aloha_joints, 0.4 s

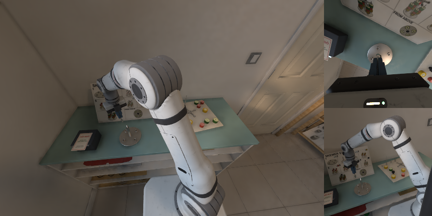R joints -41 27 93 0 61 9, 478 362 175, 0 -1 -100, 53 -85 1, 3. Torso joints 455. Base. Camera 5 143 671, 72 -6 -69, -9 -100 0
[-0.716, 0.464, 1.617, -0.008, 1.066, 0.159, 0.03, 0.455, 0.000, 0.000, 0.000]

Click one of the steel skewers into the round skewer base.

[-0.718, 0.541, 1.697, -0.005, 0.907, 0.160, 0.00, 0.455, 0.000, 0.000, 0.000]
